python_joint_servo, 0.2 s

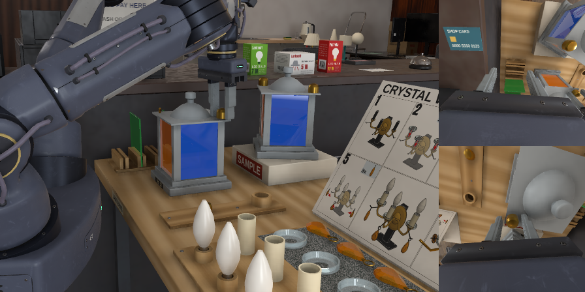R joints -28 71 55 57 -61 91 -140, 432 215 177, 3 3 -100, -57 82 1, 38. L joints 50 30 48 55 -42 98 1, 470 507 282, 0 0 -100, 28 -96 0, 60. Torso joints 479. Base. Camera 289 -838 382, 13 96 -26, 99 -12 2
right.servo_j([-0.495, 1.244, 0.969, 0.999, -1.064, 1.584, -2.439])
right.gripper.move(0.038)
left.servo_j([0.871, 0.524, 0.839, 0.953, -0.741, 1.717, 0.024])
left.gripper.move(0.060)
torso.move(0.479)
base.move(0.000, 0.000, 0.000)

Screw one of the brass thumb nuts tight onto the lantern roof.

right.servo_j([-0.494, 1.253, 0.983, 0.992, -1.079, 1.595, -2.675])
right.gripper.move(0.018)
